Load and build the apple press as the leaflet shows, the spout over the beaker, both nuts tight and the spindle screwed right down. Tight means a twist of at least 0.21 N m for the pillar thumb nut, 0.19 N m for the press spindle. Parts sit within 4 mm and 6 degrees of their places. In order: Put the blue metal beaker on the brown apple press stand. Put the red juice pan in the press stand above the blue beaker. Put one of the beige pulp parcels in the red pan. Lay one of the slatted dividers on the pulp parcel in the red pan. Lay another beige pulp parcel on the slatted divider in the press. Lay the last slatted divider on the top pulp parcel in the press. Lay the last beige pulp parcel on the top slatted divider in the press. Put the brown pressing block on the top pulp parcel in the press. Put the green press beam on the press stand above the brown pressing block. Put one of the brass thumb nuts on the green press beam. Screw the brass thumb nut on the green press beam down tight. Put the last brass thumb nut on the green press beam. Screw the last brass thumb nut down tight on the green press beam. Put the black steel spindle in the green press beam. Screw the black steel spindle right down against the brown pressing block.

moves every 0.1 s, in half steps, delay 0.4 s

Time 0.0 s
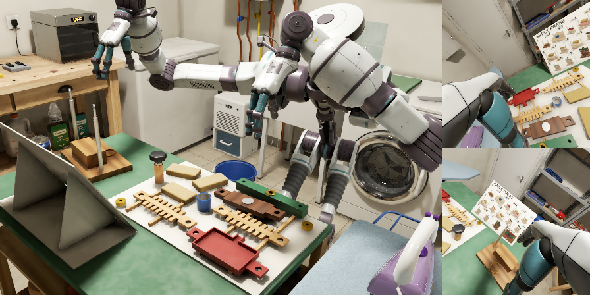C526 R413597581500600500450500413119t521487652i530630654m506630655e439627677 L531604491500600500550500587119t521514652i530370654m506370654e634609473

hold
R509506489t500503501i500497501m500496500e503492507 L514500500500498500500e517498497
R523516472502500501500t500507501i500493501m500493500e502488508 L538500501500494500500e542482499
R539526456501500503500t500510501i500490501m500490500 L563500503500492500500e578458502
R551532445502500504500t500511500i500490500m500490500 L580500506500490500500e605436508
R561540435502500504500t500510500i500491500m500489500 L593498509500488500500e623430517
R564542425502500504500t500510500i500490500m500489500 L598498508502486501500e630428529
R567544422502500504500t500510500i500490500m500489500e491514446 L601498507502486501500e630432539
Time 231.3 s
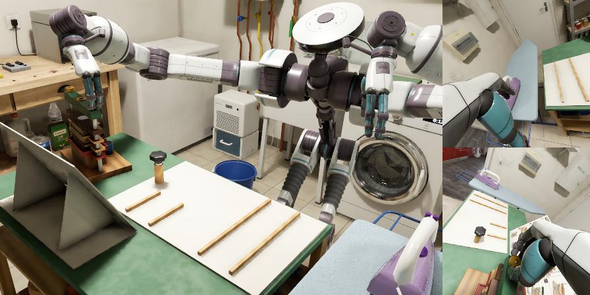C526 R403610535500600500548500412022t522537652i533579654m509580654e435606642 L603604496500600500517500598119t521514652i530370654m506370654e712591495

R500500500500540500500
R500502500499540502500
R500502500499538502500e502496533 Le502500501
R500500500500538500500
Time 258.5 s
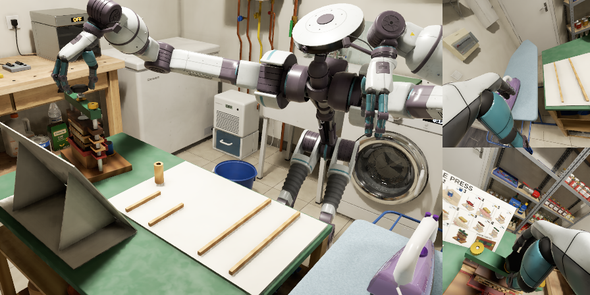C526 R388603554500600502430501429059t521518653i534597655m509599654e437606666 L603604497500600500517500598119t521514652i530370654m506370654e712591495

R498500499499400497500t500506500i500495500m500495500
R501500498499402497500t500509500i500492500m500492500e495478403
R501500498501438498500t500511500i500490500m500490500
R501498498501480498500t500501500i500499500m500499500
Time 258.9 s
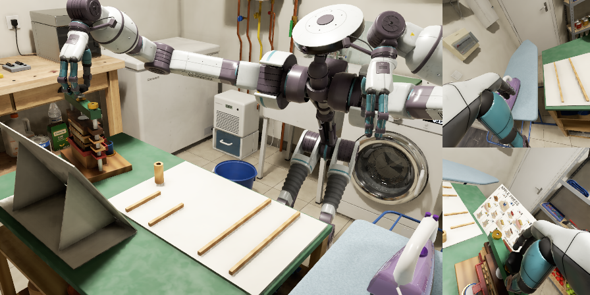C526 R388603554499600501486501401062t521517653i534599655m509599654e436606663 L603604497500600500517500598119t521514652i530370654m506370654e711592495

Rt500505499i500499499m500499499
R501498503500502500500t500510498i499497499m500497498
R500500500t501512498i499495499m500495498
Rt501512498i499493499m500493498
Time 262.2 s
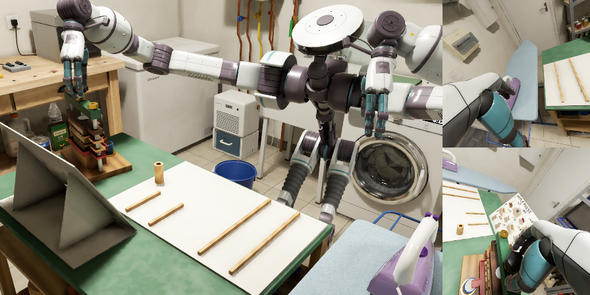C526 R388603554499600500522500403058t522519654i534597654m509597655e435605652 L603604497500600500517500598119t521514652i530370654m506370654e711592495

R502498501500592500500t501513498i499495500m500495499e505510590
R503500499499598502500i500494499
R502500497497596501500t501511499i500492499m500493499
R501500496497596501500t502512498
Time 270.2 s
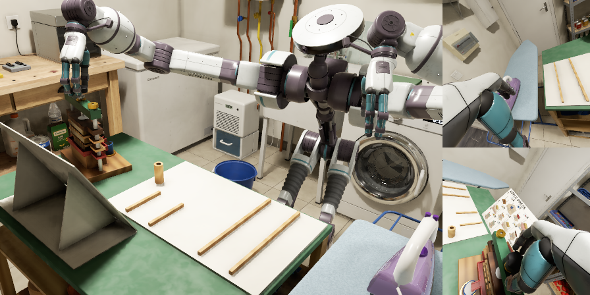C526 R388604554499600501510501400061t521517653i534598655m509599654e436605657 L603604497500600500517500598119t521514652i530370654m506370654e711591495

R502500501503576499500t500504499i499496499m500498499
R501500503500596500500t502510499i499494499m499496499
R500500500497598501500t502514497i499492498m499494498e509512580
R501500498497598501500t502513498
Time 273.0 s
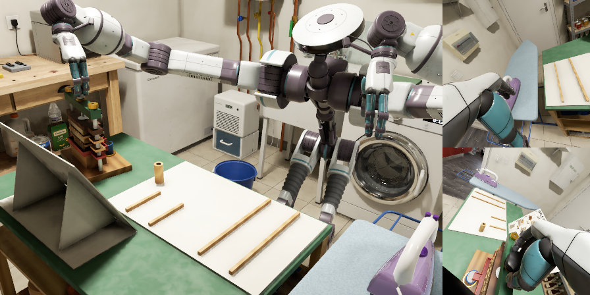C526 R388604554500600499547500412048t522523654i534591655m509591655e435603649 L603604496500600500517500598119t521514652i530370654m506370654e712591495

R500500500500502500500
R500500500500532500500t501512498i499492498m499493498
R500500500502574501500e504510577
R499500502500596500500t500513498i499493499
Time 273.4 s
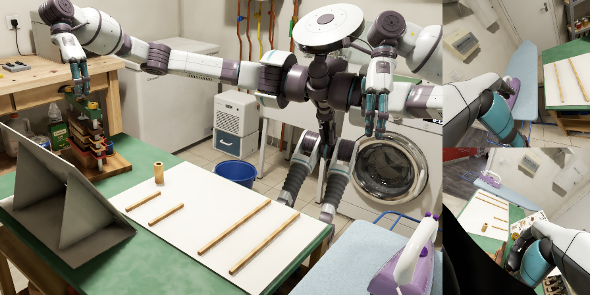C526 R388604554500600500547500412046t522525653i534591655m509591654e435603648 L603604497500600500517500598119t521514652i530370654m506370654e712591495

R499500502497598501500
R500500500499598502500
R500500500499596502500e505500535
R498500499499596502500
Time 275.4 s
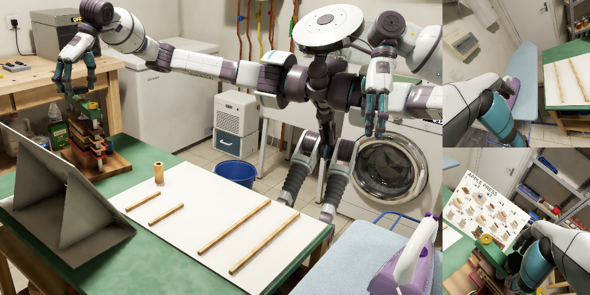C526 R388604554499600501449501414062t521516653i534598655m508599654e437606667 L603604497500600500517500598119t521514652i530370654m506370654e711591495

R499500497499428497500t500511500i500490500m500490500e500480425
R499500497501476498500t500504500i500494500m500495500
R502498501502528501500t500499500i500499500m500495500
R501500503502572501500t500504499i499497499m500499499
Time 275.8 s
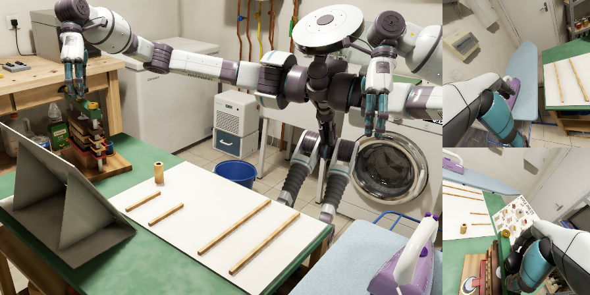C526 R388604555499600500519501402058t521519653i534597655m509598654e436604657 L603604497500600500517500598119t521514652i530370654m506370654e711592495

R501500503500594500500t501510498i499495499m500497499
R502500501497598501500t502515497i499493498m499494498e507512577
R501500498497596501500t502513498i499492499
R501500498499594502500t502513498i499492499m499493498
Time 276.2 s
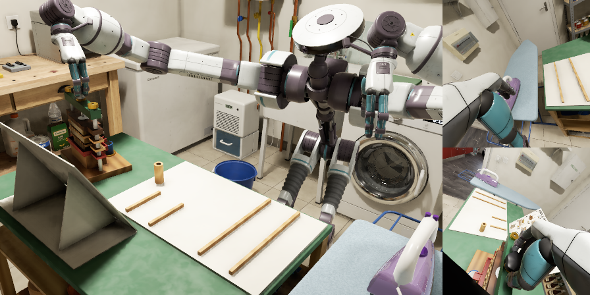C526 R388604554500600501539501408048t521522654i534591655m509590655e436603651 L603605496500600500517500598119t521514652i530370654m506370654e711591495

R501498498499596502500e503494514
R499500497499598502500t501513498
R499500497501600503500t501510499i499495499m500496499
R501500496502602501500t500503500i500499500m500499500e496476452
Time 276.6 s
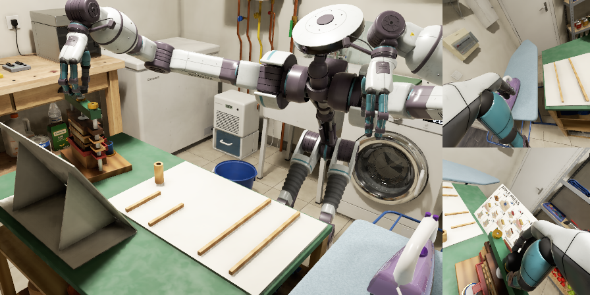C526 R388605554501600501470501405045t521525653i534590655m509591654e437606666 L603604497500600500517500598119t521514652i530370654m506370654e711591495

R499500494502594501500t500500499i500501500m500501500
R501500496502552504500t501500500m500501500
R499500497503502502500t501500500i500502500m500501500
R501500503503450499500t501500500i500502500m500501500
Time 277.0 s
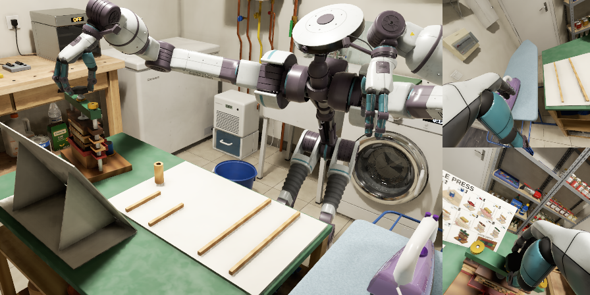C526 R388605554501600500414501449045t521524653i534590655m508590654e437604665 L603604497500600500517500598119t521514652i530370654m506370654e711591495

R499502504500412500500t501498500i500504500m500504500e505516557
R499502504500398500500t500494500i500507500m500508500
R499498504498398499500t500494500m500506500
R499500502497402498500t500497500
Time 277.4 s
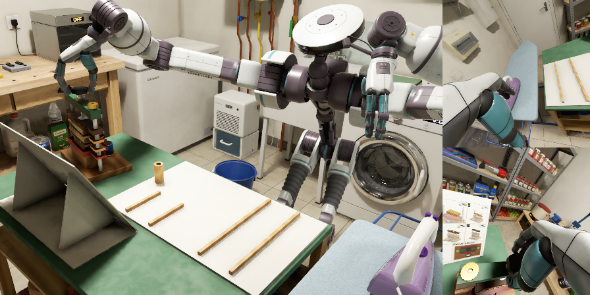C526 R388605553500600500401500486049t521522653i534591655m508592654e437601658 L603605496500600500517500598119t521514652i530370654m506370654e711591495

R500500500497404498500
R499500502497404498500t500501500m501500500e494496472
R499500502499404497500t500502500i500499500
R499498502499402497500t500505500i500496500m500496500
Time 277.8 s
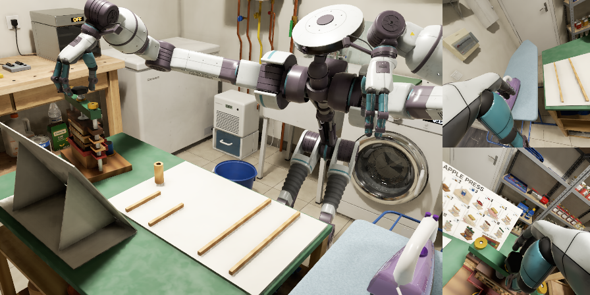C526 R388605554500600502440501420062t521516653i534598655m508599654e437605668 L603604497500600500517500598119t521514652i530370654m506370654e711592495

R498500499499398497500t500508500i500492500m500493500e494478405
R498500496499424497500t500510500i500490500m500490500
R501498496501470498500t500501500i500499500m500498500
R502500501503524499500t500501499i499500499
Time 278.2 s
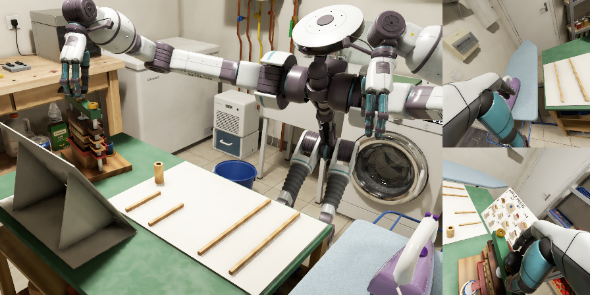C526 R388605554499600501499501400061t521517653i534599655m509599654e437605662 L603604497500600500517500598119t521514652i530370654m506370654e711592495

R502500501502570501500t500506499i499498499m500501499
R501500503500592500500t501511498i499495499m500497499
R502498501497596501500e509510583
R502498497497598501500t502511499i500491499m500493499
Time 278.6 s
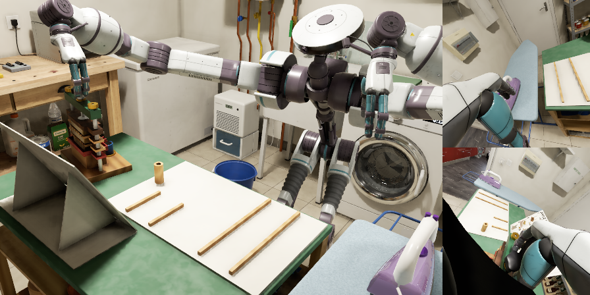C526 R387605554500600500548500412048t521523654i534592655m509591655e436602648 L603605496500600500517500598119t521514652i530370654m506370654e711591495

R502498497499596502500
R502498497499596502500
R502500497499598502500t502513498i499493499
R499500497501600503500t502510498i499495499m500497499e498482474
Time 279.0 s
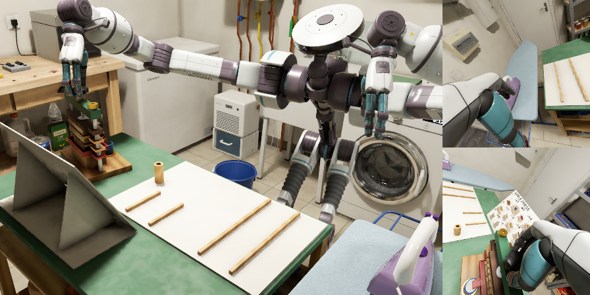C526 R388605554501600501490502401046t521525653i533592654m509592654e437605663 L603604497500600500517500598119t521514652i530370654m506370654e711591495

R499500497501602503500t501503500i500499500m500499500
R499500494501596503500t501500500i500501500m500501500
R499500494501558503500t501500500
R501502496503514502500t501500500i500502500m500502500
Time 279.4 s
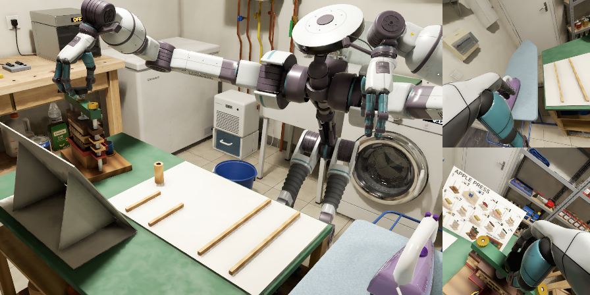C526 R388605554502600500420501440045t520524653i534590654m509590654e437604665 L603604497500600500517500598119t521514652i530370654m506370654e711591495

Ri500502500
Rt500498500i500504500m500503500
Rt500495500i500506500m500506500
Rt501495500
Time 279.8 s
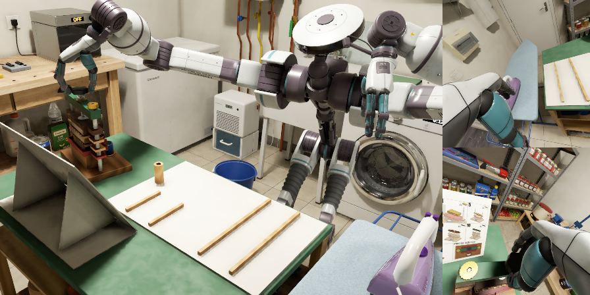C526 R388605553501600499401501489049t520522653i534591655m509591654e436601658 L603604496500600500517500598119t521514652i530370654m506370654e711591495

Rt501497500m500504500
Rt501500500
R499500502500476500500i499501500e503500521
R500498500500434500500
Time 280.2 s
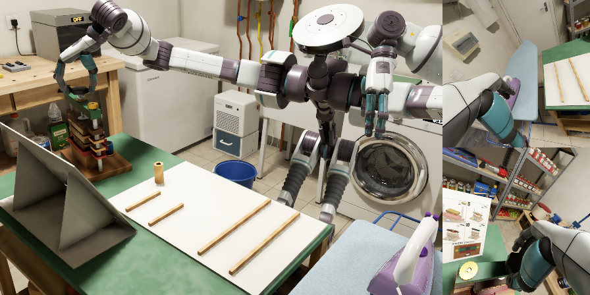C526 R388605554500600500401500488055t520519653i534595655m509595654e436601658 L603604497500600500517500598119t521514652i530370654m506370654e711591495

R501496503498406499500
R501498506498400499500
R499500504497400498500e503512528
R500500500497402498500
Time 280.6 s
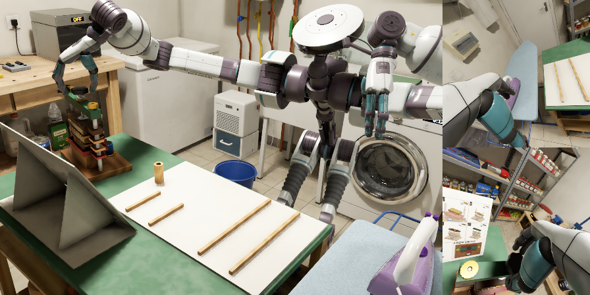C526 R388605553500600501402500481061t521517653i534598655m509599654e437601659 L603604496500600500517500598119t521514652i530370654m506370654e711591495

R500496500497404498500
R500500500497404498500e495496465
R500498500497404498500t500502500i500498500m500498500
R499498502499400497500t500505500i500495500m500495500
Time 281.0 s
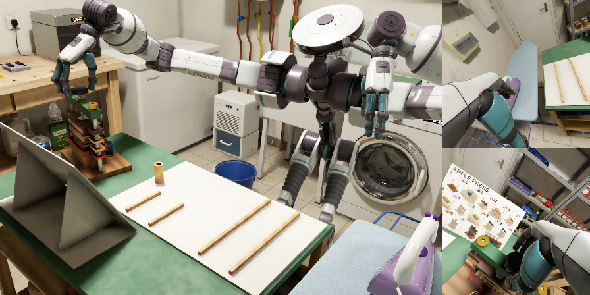C526 R388605554500600502439502421061t521517653i533598655m509599654e437605668 L603604497500600500517500598119t521514652i530370654m506370654e711591495

R500498500501404498500t500509500i500492500m500492500e495476403
R499500497501442498500t500511500i500490500m500490500
R501498498501492498500t500500499i501500500m499500500
R502498501500544500500t500503499i500501500m500501500
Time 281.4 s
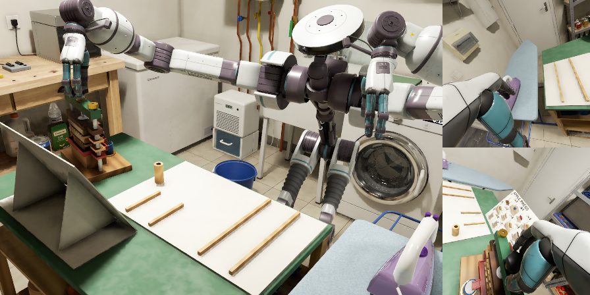C526 R388605554499600500506500400060t521518653i533598655m509598654e436605661 L603604497500600500517500598119t521514652i530370654m506370654e711592495

R501500503500580500500t501509498i499499499m500499499
R502500501500596500500t501511498i499496499m500496498e507514584
R502500497499598502500t501511499i499492499m500492498
R502500497499596502500
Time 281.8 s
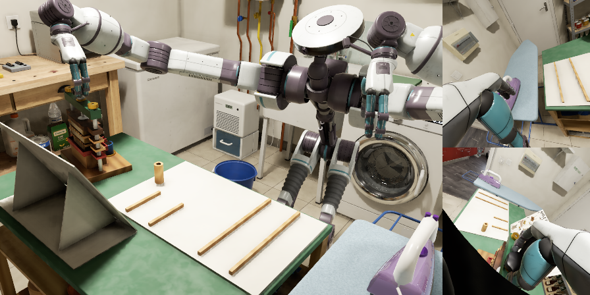C526 R388605554500600500546500411048t521523654i534591655m509591655e436602649 L603605496500600500517500598119t521514652i530370654m506370654e711592495

R502500497499596502500e507500533
R501500496499596502500t501511498m500494499
R501500498498598503500t502512498i500495499
R499502497501602503500t501507499i500497499m500497499
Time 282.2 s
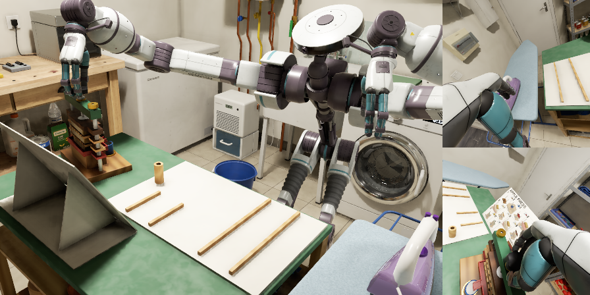C526 R388605554501600502482502402046t521526653i533592654m509592654e437605665 L603604497500600500517500598119t521514652i530370654m506370654e711592495

R501500496501604503500t500501500i500499500m500499500e495476446
R499500494501582503500t500499500i499500500m500501500
Ri499501500
R500500500503486502500t501500500i500502500m500501499
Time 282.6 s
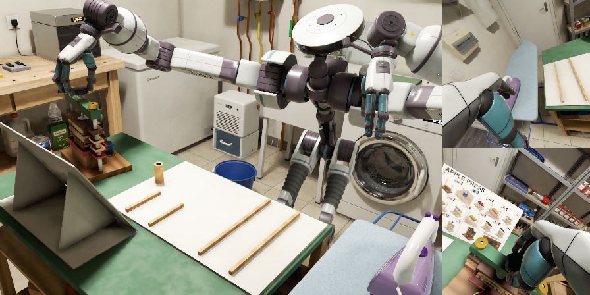C526 R388605554501600500421501438045t521525653i534591654m509591654e437604667 L603604497500600500517500598119t521514652i530370654m506370654e711591495

R501500503502436501500t501500500i500502500m500501500
R499500504500406500500t500496500i500505500m500505500e505518554
R499500504498398499500t500493500i500506500m500506500
R499498502498400499500
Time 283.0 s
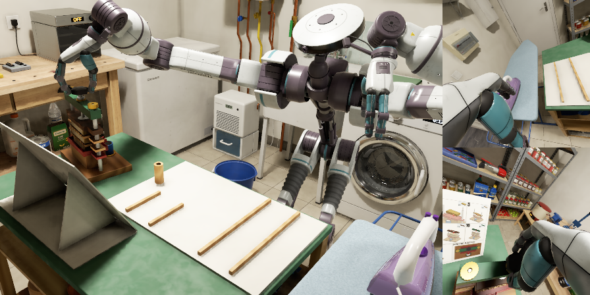C526 R388605553501600499401501489049t520522653i533591654m509592654e437601658 L603605496500600500517500598119t521514652i530370654m506370654e711591495

R498500499498402499500t501498500m500502500e502506511
R500500500497404498500
R499498502497404498500
R498500503499404497500t500503500i500499500m500499500
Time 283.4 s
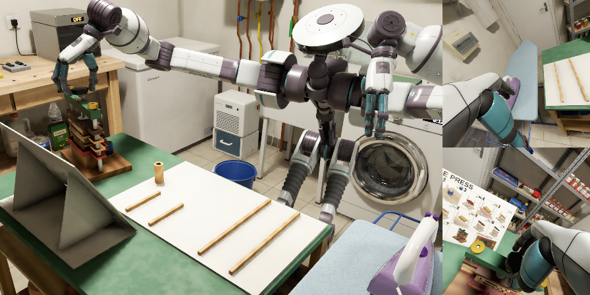C526 R388605554500600501424501435057t521519653i533596654m509597654e437604667 L603604497500600500517500598119t521514652i530370654m506370654e711591495

R497502501499400497500t500506500i500495500m500496500
R499502497499402497500t500509500i500492500m500492500e496478408
R501500496499438497500t500511500i500490500m500490500
R501496498501480498500t500499500i500501500m500501500
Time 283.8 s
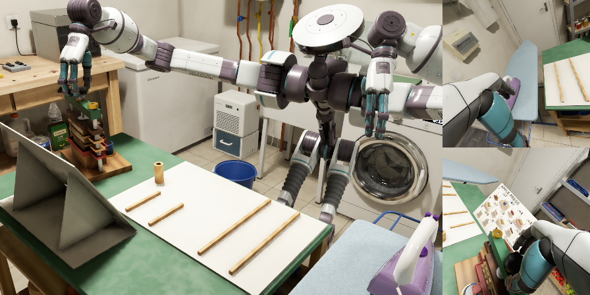C526 R388605554499600501486501401061t521517653i533598654m509599654e437605665 L603604497500600500517500598119t521514652i530370654m506370654e711591495

R501498503503500499500t500503499i500501500m500502500
Rt500508498i500499499m500500499
Rt501513498i500493499m499493499
R501500498500500500500
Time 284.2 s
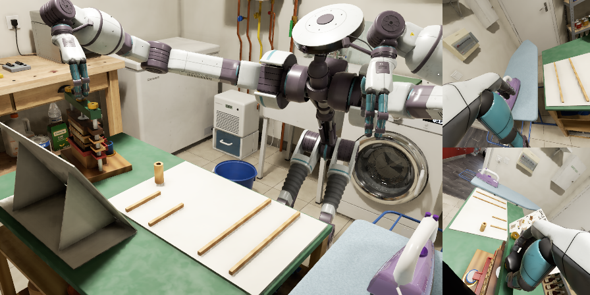C526 R388605554500600499547499412048t522523653i533591655m509592654e436602650 L603604496500600500517500598119t521514652i530370654m506370654e711591495

R501500498i499493500
Rt501514498i499493499m500493498
R500500500500504500500t502525495i499488498m500489497
R500500500500508500500t503531492i499485497m500485496
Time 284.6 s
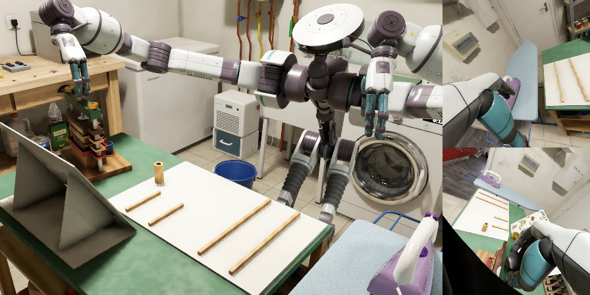C526 R388605554500600500547500412046t522526653i534592654m509593654e436601649 L603604497500600500517500598119t521514652i530370654m506370654e711591495

R501500498500518500500t503531492
R501502498500530500500t503533491i498483496m499483495
R501502498500534500500m499484495
R501502498499536502500
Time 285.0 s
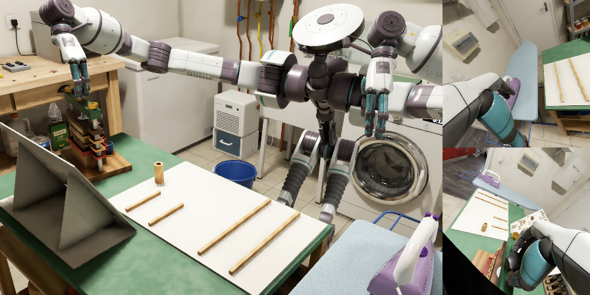C526 R388605554500600500545500411044t521526653i534590655m509592654e436602650 L603604497500600500517500598119t521514652i530370654m506370654e711591495

R501502498499536502500
R501502498498536499500
R499502497498536499500
R499502497499536502500e505500532
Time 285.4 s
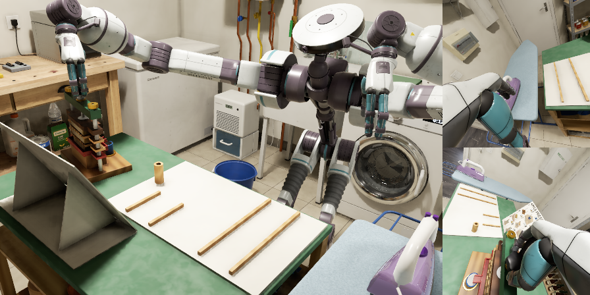C526 R388605554500600501525501403044t521526653i534590654m509591654e436603655 L603604497500600500517500598119t521514652i530370654m506370654e712591495

R501502498499536502500
R499502497498536499500
R499502497498536499500
R499502497499536502500
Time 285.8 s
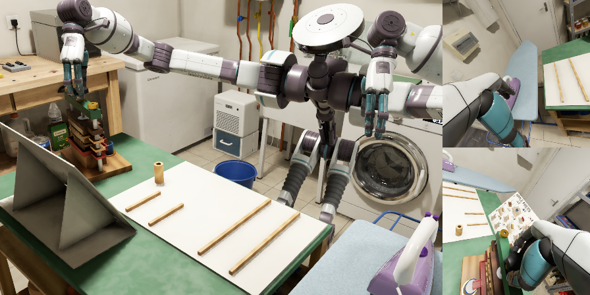C526 R388605554500600501498501400044t521526653i534589654m509591654e436605662 L603604497500600500517500598119t521514652i530370654m506370654e712591495

R499502497499536502500
R499502497500538500500
R499502497500538500500t506534491
R498502499499536502500
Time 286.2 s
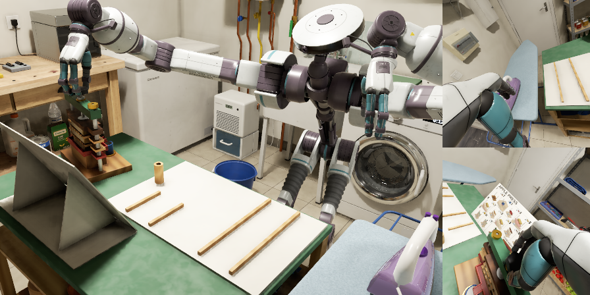C526 R388605554501600500471500404044t520526653i534589654m509591654e437605667 L603604497500600500517500598119t521514652i530370654m506370654e711591495

R497502498499536502500
R497502498500536500500t509534491e501490498
R497502498502530501500
R498502499501520503500
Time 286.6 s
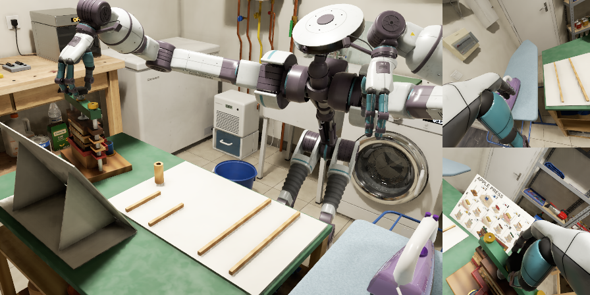C526 R388605554501600500446500416044t518526653i534588654m509591654e438605668 L603604497500600500517500598119t521514652i530370654m506370654e711591495

R498502499499516502500
R498502499500496500500t512534491i497486497
hold
hold
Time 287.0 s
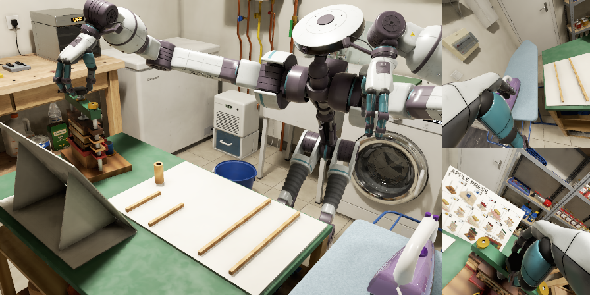C526 R388605554500600500428500430043t517526653i535588654m509591654e438604668 L603604497500600500517500598119t521514652i530370654m506370654e711591495

hold
Rt512535490i497485496
Rt508523495i498490498m500490497
Rt502505500i499498500m500497500
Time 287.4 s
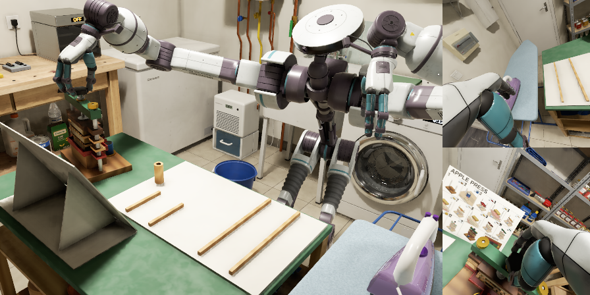C526 R388605554500600500430500429045t518525653i535589655m509591654e438604668 L603604497500600500517500598119t521514652i530370654m506370654e711591495

Rt500499500i500501500m500501500
hold
Rt501500500i500501500m500501500
Rt501500500i500501500m500501500
Rt501498500i500504500m500504500
R500502500t502494500i500507500m500508500
Rt503490500i499510500m500510500
Rt503493500m500506500
Rt502497500m500502500
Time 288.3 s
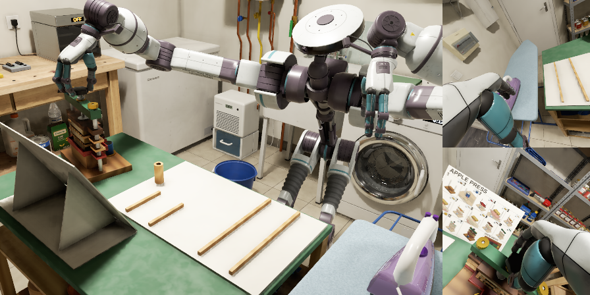C526 R388605553500600500429500429049t518522653i535590655m509593655e438604668 L603604497500600500517500598119t521514652i530370654m506370654e711591495

Rm500499500
Rt500501500
hold
R498498499
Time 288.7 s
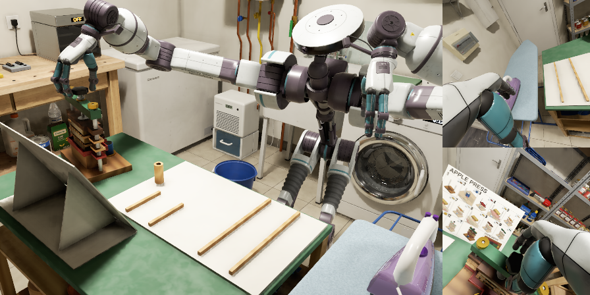C526 R388605553500600500429500429067t521514653i534600655m509602655e438604668 L603604497500600500517500598119t521514652i530370654m506370654e711591495

hold
R500492500
R502474501
R507456504
R521444512500502500500
R542444523500504500500t500498500i500503500m500502500
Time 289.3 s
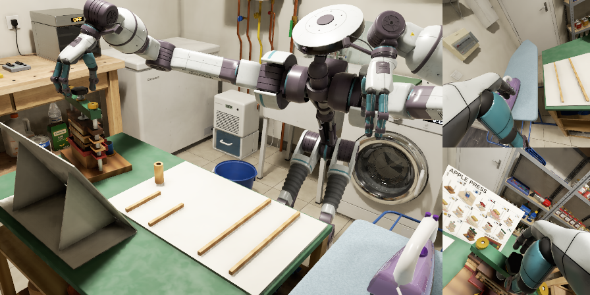C526 R388605553500600500429500429066t521515653i534601655m509602655e438604668 L603604497500600500517500598119t521514652i530370654m506370654e711591495

R567464537500508500500t500494500i500506500m500506500
R581486547501512498500t500491500i500509500m500509500e508502542
R584496551503512499500t500489500i500510500m500510500e509508544
R581496547501510498500t500489500i500511500m500511500e505518532
